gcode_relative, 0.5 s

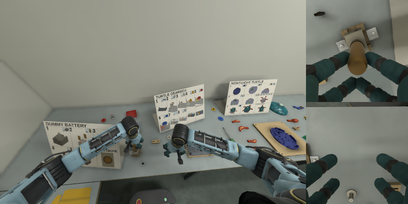R 333 -141 109, 0 0 -100, -1 100 0, 48, tips 19 -32 130, 19 32 131, -19 32 131, -19 -32 131. L 399 82 101, 0 0 -100, 38 93 0, 15, tips 19 16 130, 19 -15 131, -19 -6 128, -19 4 127. Base. Camera 133 -7 743, 70 -5 -72, -8 -100 0

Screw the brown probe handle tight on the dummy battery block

T1 G91 G1 X0.0 Y0.0 Z0.0 A0.0 B0.0 C0.0 S48.8
T2 G91 G1 X-15.4 Y-9.1 Z-0.3 A0.1 B-0.2 C-61.5 S0.2
T2 M100 (index) 1.0 -0.1 0.0
T2 M100 (ring) 0.0 0.9 1.0
